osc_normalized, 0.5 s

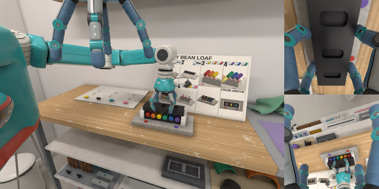R 355 -3 327, 0 0 -100, 0 100 0, 126, tips 0 -73 123, 72 0 123, 0 72 123, -72 0 123. L 546 276 79, 0 -1 -100, 31 -95 0, 77, tips 0 47 123, 42 0 123, 0 -43 123, -45 0 123. Base. Camera 381 -248 348, 13 92 -37, 99 -14 -1

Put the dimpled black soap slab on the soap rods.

[0.000, 0.000, 0.000, 0.000, 0.000, 0.000, -1.00, 0.000, 0.000, 0.000, 0.000, 0.000, 0.000, 0.000, 0.000, 0.000, 0.000, 0.000, 0.000, 0.009, -0.008, -0.068, 0.000, 0.000, 0.000, 0.01, 0.000, 0.000, 0.000, 0.006, 0.000, 0.000, 0.000, 0.000, 0.000, 0.000, 0.000, 0.000, 0.000, 0.000, 0.000]
